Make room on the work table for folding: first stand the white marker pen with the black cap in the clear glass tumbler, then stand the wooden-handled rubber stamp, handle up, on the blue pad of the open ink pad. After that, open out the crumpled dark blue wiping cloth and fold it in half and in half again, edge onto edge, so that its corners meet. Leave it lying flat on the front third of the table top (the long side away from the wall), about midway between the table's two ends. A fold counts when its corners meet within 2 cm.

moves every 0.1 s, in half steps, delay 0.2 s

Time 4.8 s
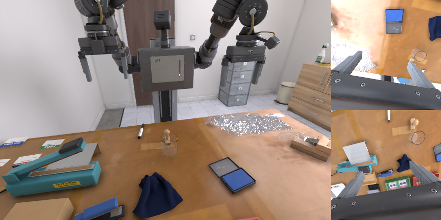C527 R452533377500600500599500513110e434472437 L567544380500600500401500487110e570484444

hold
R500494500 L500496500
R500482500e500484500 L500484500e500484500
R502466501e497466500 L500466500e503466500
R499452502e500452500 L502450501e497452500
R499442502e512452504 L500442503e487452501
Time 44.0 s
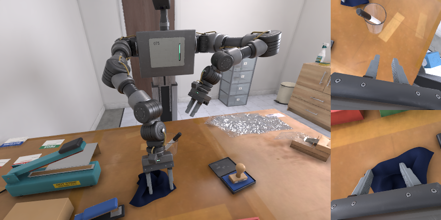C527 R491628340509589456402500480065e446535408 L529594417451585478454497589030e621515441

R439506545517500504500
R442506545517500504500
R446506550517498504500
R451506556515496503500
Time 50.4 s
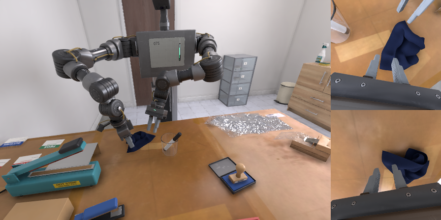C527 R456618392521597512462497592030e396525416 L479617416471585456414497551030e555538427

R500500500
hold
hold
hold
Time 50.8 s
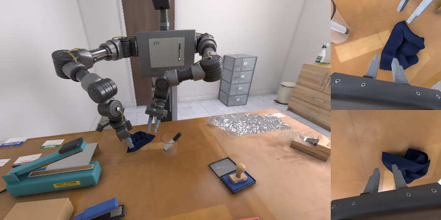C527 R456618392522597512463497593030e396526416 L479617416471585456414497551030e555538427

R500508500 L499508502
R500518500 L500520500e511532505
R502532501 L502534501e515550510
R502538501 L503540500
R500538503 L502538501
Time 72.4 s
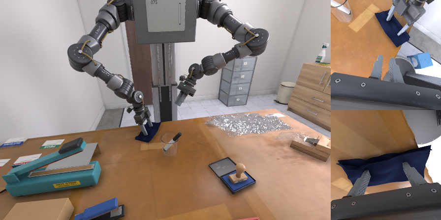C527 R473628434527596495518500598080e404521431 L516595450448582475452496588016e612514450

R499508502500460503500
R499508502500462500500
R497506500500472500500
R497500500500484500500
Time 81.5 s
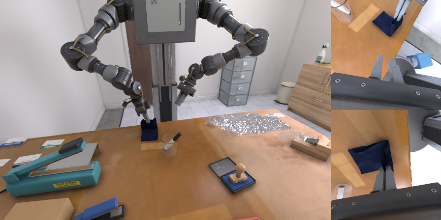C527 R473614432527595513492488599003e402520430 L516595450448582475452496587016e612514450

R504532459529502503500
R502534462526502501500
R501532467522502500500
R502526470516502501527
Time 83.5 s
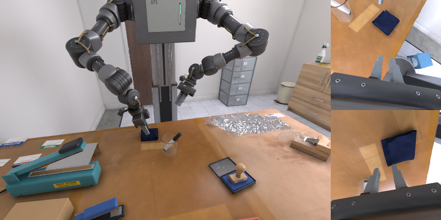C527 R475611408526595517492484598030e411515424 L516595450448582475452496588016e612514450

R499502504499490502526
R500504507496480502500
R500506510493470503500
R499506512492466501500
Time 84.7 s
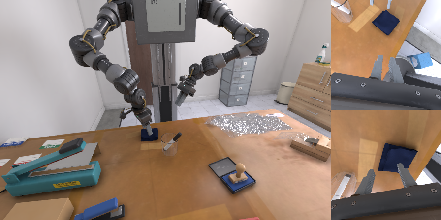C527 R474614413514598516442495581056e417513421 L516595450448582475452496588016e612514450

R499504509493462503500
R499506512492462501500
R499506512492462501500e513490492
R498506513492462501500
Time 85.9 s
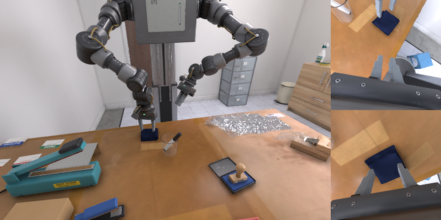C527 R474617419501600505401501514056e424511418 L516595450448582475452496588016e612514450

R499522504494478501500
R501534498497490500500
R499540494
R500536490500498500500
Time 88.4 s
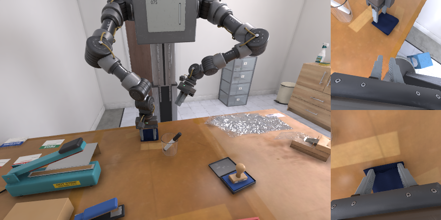C527 R474626413500600500400500493056e430514419 L516595450448582475452496588016e612514450

R498468559
R494484571
R495498570
R496516548
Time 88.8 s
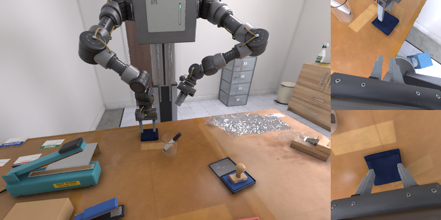C527 R474619423500600500400500493056e425511418 L516595450448582475452496588016e612514450

R498530523
R500536507
R499538504
R499532504
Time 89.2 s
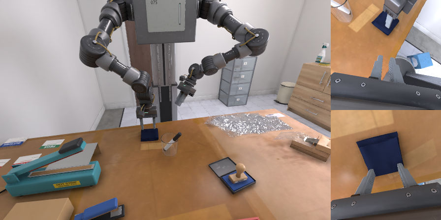C527 R473623430500600500400500493056e425516420 L516595450448582475452496588016e612514450

R500524503
R500512503
R500504500
hold
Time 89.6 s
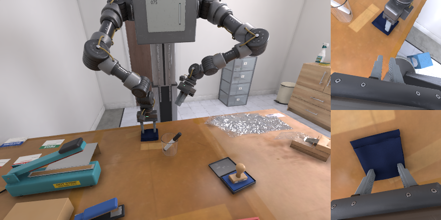C527 R473628430499600500400499493056e426519422 L516595450448582475452496588016e612514450

hold
hold
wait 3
R500494500
R500478500
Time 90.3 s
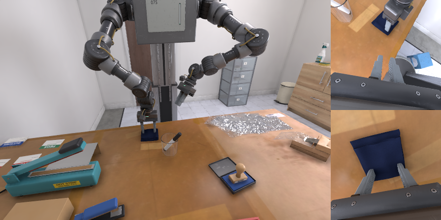C527 R473628430499600500400499493056e426519422 L516595450448582475452496588016e612514450

R500456500e490470483
R500440500
R500440500
R500450500
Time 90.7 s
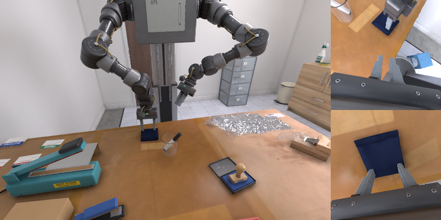C527 R473620430500600500400500493056e425514419 L516595450448582475452496588016e612514450

R500470500
hold
hold
hold
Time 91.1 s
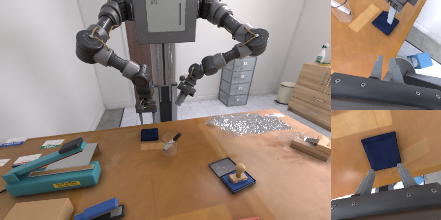C527 R473614430500600500400500493056e423510417 L516595450448582475452496588016e612514450

R497504498500502500460
R491510491500504500460
R485514487500506500460
R483518483500506500460
R483518483500506500468
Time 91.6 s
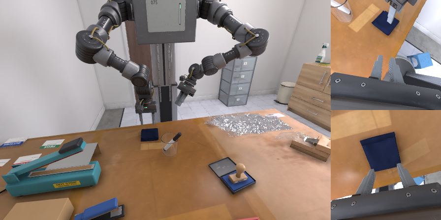C527 R472615429499600500400499495039e422510418 L516595450448582475452496588016e612514450

R481518482500508500500
R483518483500508500500
R484520481500508500500
R487524484
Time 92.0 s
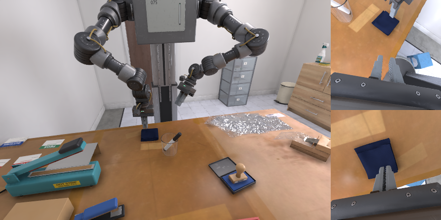C527 R468618425499600500400499500000e419512419 L516595450448582475452496588016e612514450

R490526486500504500500
R494528488
R496528488
R499522484
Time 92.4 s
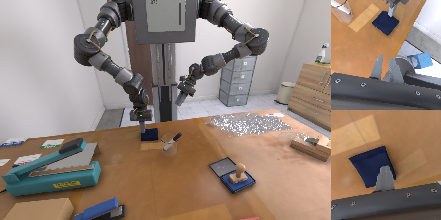C527 R466623422499600501400499504000e419514420 L516595450448582475452496588016e612514450

R499512480
R502502477498500499500
R500500476
R499500477
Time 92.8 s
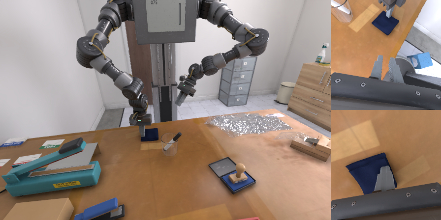C527 R466627419499600501400499504000e421515421 L516595450448582475452496588016e612514450

R499500477
R500502478
R499504480
R498506489
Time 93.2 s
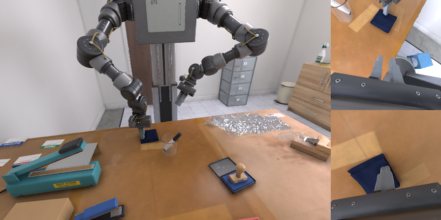C527 R466627414500600500400500504000e422515420 L516595450448582475452496588016e612514450

R498506496
hold
hold
hold
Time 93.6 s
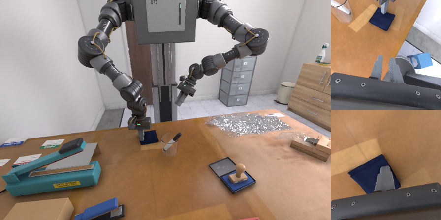C527 R466628412500600500400500504000e422515420 L516595450448582475452496588016e612514450

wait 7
R498502499
R498498499
R500484500
R499468504500500500530e494476488
R500456517
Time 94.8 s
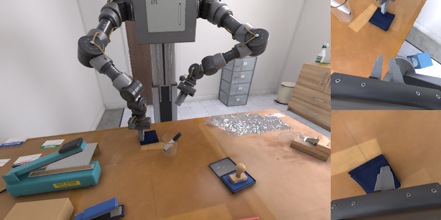C527 R466628412500600500400500504000e422515420 L516595450448582475452496588016e612514450

R500452534
R504452557
R504450568
R502456567
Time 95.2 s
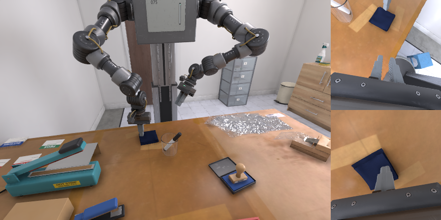C527 R466619417500600500400500504000e418509418 L516595450448582475452496588016e612514450

R501466554
R502480533
hold
hold
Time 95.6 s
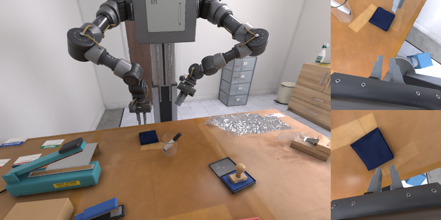C527 R466611429500600500400500504030e415507418 L516595450448582475452496588016e612514450

hold
hold
hold
R484484501500500500530
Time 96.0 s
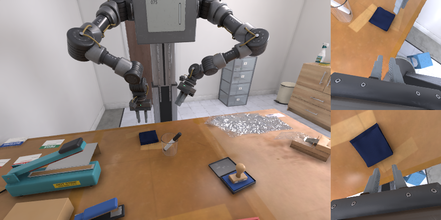C527 R466610429500600500400500504030e415507418 L516595450448582475452496588016e612514450

R466466500
R443444497
R426430497
R417418496e417424508
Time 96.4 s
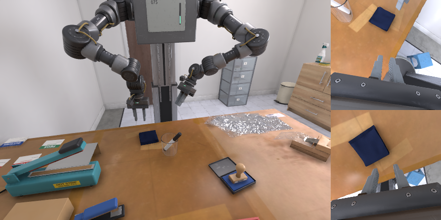C527 R462606429500600500400500504044e412505418 L516595450448582475452496588016e612514450

R419418497e416424515
R435434499
R451452500
R473474501
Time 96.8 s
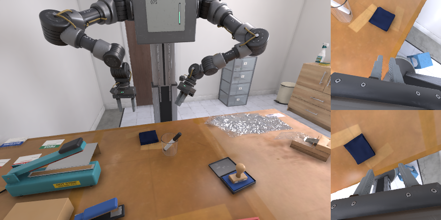C527 R445588429500600500400500504060e392489421 L516595450448582475452496588016e612514450

hold
hold
hold
hold
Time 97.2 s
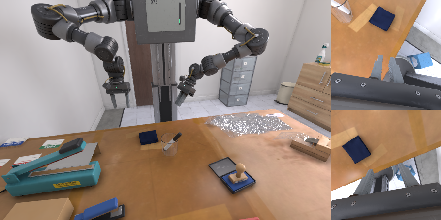C527 R441585429500600500400500504060e388486423 L516595450448582475452496588016e612514450

hold
hold
hold
hold
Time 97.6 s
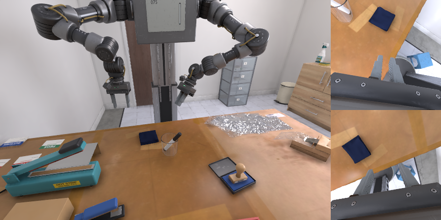C527 R441585429500600500400500504060e388486422 L516595450448582475452496588016e612514450

hold
hold
hold
hold
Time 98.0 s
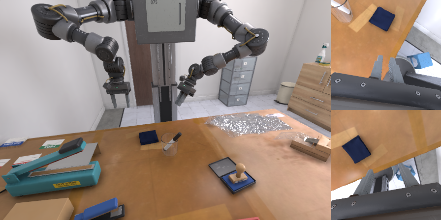C527 R441585429500600500400500504060e388486422 L516595450448582475452496588016e612514450

done
